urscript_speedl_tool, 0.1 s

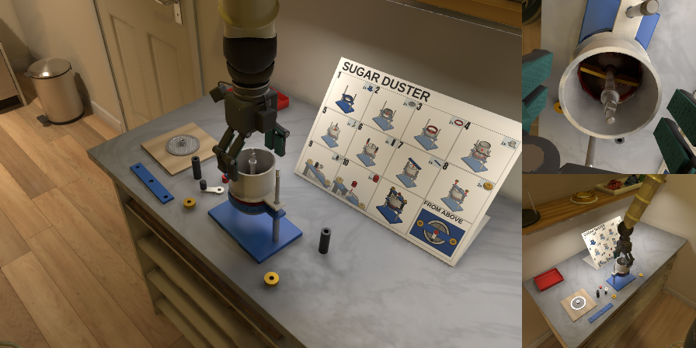R -16 495 617, 0 100 0, 77 0 64, 103. Base. Camera 680, 0 65 76, 100 0 0

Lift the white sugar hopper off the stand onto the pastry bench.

speedl(in_tool([-0.006, -0.002, 0.046, 0.00, 0.00, 0.00]), a=5)
rq_move(21)
set_base([0.000, 0.000, 0.00])
